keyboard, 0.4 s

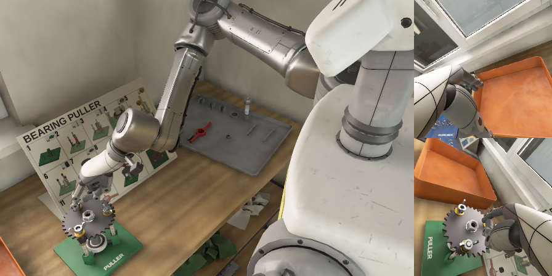R -261 699 609, 0 100 0, -99 0 -16, 0, tips 27 86 102, 30 115 132, 5 43 70, -11 41 63. L -447 513 244, 0 100 0, 95 0 -32, 104, tips 9 10 133, 25 -112 135, 6 -113 135, -11 -113 131. Base. Camera 854, 0 63 78, 100 0 0

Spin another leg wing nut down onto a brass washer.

R> a16 f1 w32 index 1 1 0 L> s1
